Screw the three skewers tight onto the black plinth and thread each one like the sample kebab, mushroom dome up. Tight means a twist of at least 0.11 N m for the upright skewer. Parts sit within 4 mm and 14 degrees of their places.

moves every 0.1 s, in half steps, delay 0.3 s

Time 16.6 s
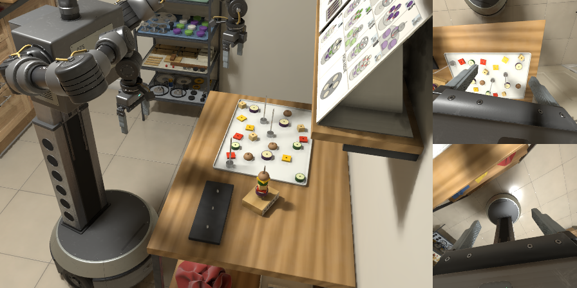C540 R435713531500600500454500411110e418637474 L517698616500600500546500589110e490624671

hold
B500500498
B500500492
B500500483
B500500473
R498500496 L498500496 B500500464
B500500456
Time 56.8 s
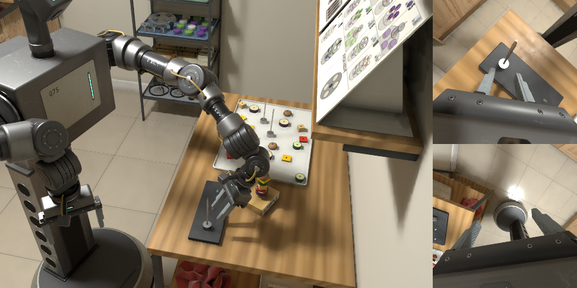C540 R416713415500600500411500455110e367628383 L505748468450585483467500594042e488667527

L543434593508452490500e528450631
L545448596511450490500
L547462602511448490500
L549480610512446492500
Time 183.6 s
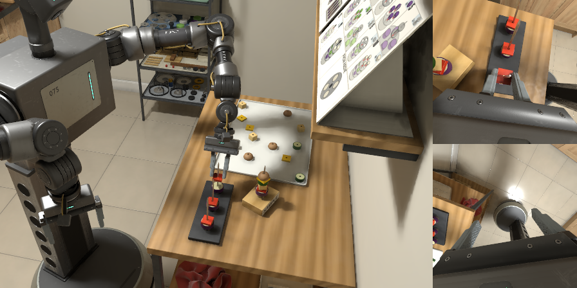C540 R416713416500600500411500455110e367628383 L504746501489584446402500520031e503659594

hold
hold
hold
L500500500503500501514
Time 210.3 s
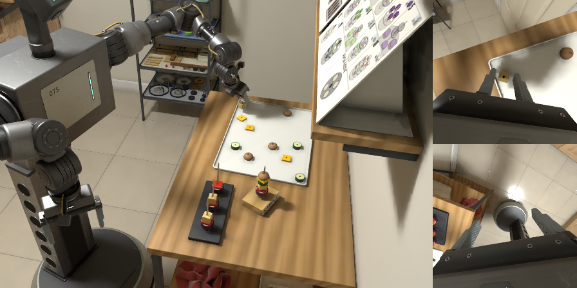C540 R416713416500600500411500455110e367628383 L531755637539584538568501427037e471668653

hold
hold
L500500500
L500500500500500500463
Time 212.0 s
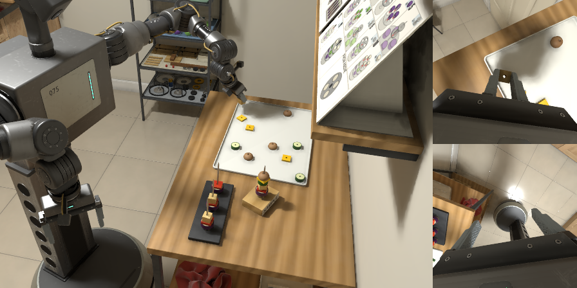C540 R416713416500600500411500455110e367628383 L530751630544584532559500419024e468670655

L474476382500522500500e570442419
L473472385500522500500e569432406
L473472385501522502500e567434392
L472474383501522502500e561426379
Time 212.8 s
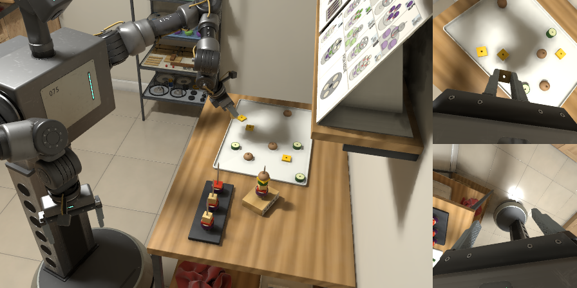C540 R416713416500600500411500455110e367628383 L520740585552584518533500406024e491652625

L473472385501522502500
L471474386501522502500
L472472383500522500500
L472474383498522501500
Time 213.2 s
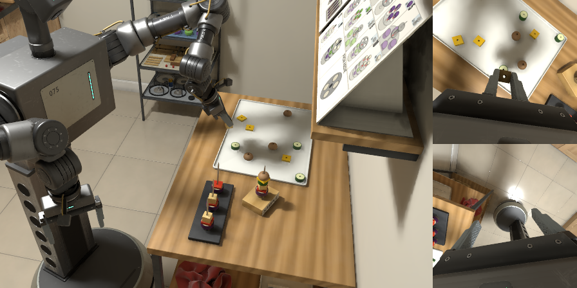C540 R416713416500600500411500455110e367628383 L514735562554584510519500402024e497638598

L473474385498522501500e481472407
L473474385498522501500
L471472386500522500500
L471472386500522500500
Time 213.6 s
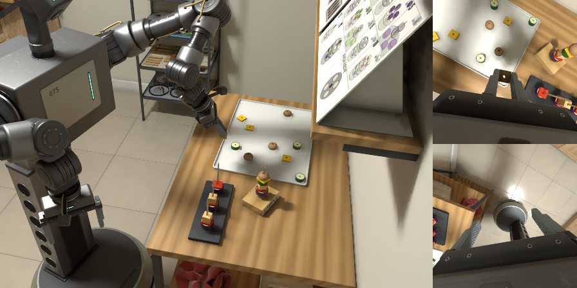C540 R416713416500600500411500455110e367628383 L509729539554584503504500400024e496631576

L474476393500520500500
L480480410498518501500
L484484432498514501500e480490463
L489488452497510499500
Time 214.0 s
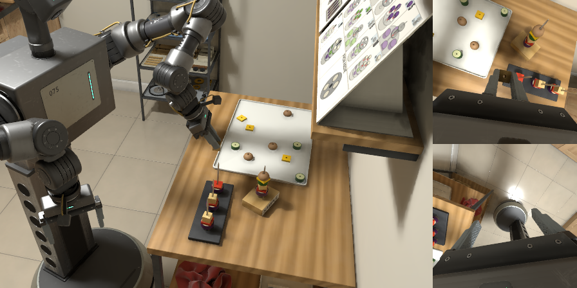C540 R416713416500600500411500455110e367628383 L503724517554584495489501401024e491626559

L492496473
L497502488500502500500
L499506498
hold
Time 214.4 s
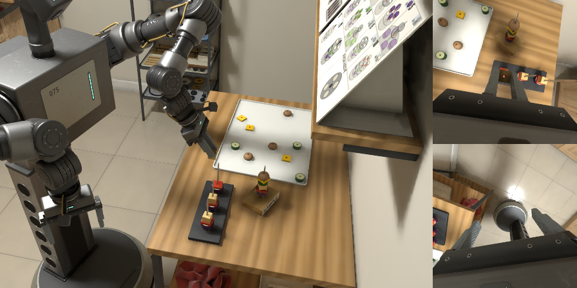C540 R416713416500600500411500455110e367628383 L500721504553584489481500402024e488625551

L501504502
hold
hold
hold
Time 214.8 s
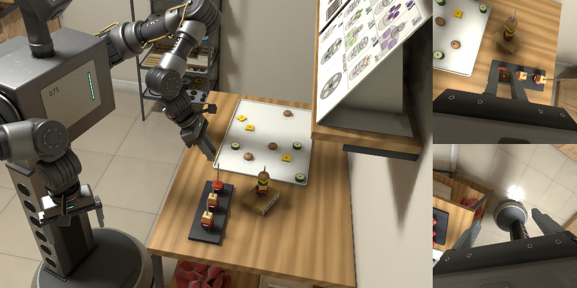C540 R416713416500600500411500455110e367628383 L500722503553584489480500402024e487625549

L506500499
L515500500
L522502499
L523502498
L518504496
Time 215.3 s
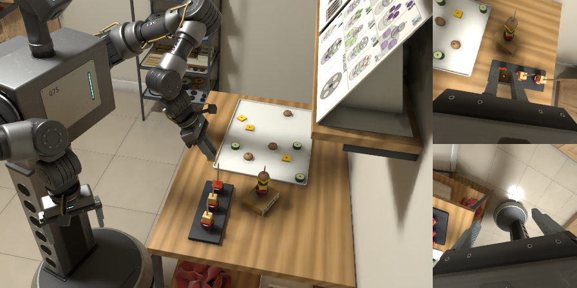C540 R416713416500600500411500455110e367628383 L500722503553584490480500402024e488626549

L514506496
L507508497
L504508498
L500512500
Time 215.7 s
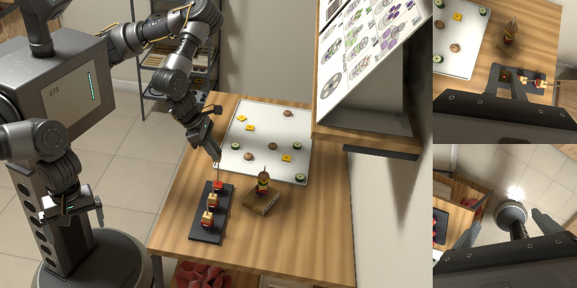C540 R416713416500600500411500455110e367628383 L504723503553584490481500402024e489627551

L499518503
L499530503
L500542500
L500562500
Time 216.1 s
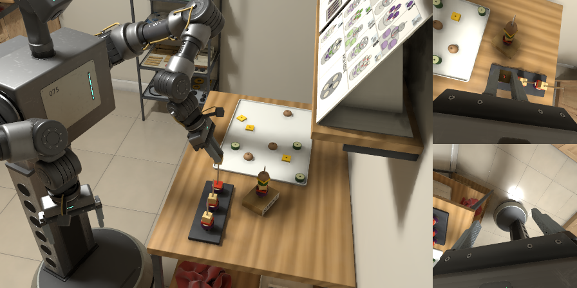C540 R416713416500600500411500455110e367628383 L505725502553584490480500402024e490629551

L500576500
L501582502e512562474
L501574502
L498554501
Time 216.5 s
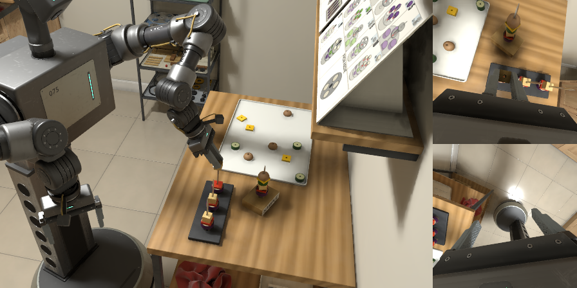C540 R416713416500600500411500455110e367628383 L505732502553584490480500402024e492635549

L498536501
hold
L501506502
hold
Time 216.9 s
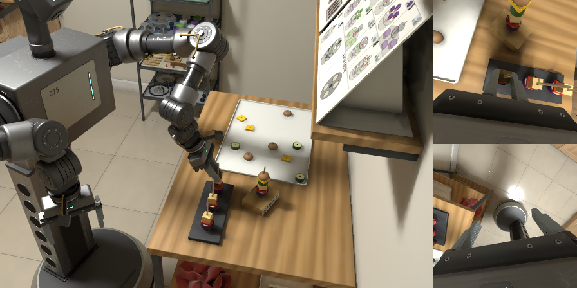C540 R416713415500600500411500455110e367628383 L505747502553584490480500402024e494646544

hold
L500500500500500500515
L500500500500500500513
hold
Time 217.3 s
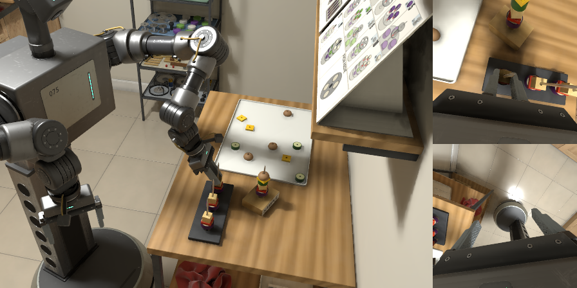C540 R416713416500600500411500455110e367628383 L505749502553584489480500402024e495648544

hold
L496496502
L486482504
L470464507
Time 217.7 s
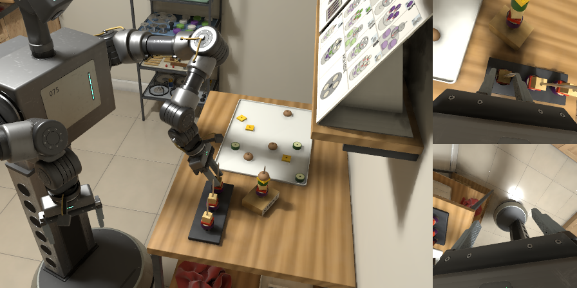C540 R416713416500600500411500455110e367628383 L505749502553584489480500402037e495648544

L448452516500498500500
L436450528500496500500e460434466
L456466552500490500500e466438478
L491484575502482499510e487458506
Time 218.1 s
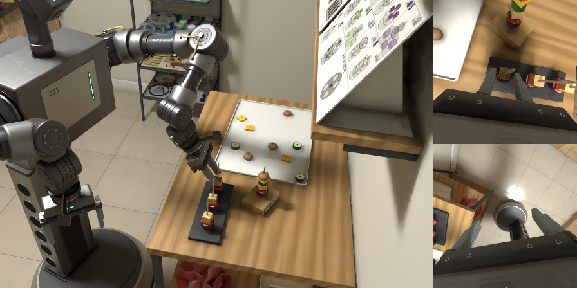C540 R416713416500600500411500455110e367628383 L503746503553584489480500402037e494645544

L527506596500474500500e518492543
L551516604500470500500e533508566
L559522607501470502500e538516582
L556522606501470502500e533518586
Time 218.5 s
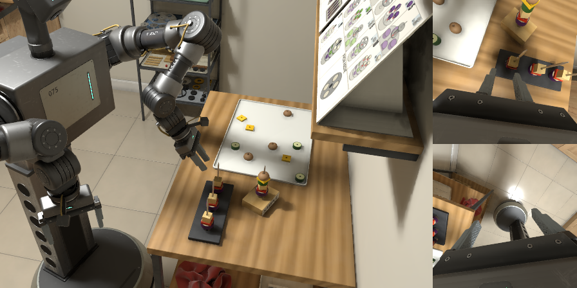C540 R416713415500600500411500455110e367628383 L494739512554584492486500401040e488635541

L553520605500470500500
L553520605502470499500
L556520606502470499500
L556522606500472500500e519534608
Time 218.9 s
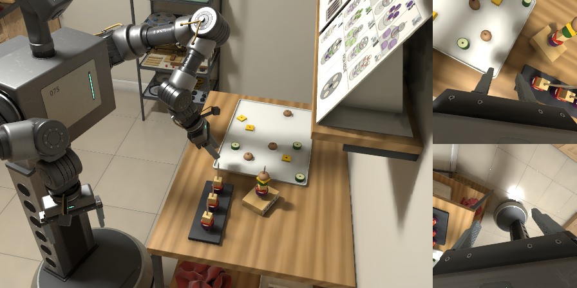C540 R416713416500600500411500455110e367628383 L505743532554584503507500400047e495637556

L553526601500472500500e516542616
L547532591500474500500e511544599
L530538561500482500500
L516534530e506538526
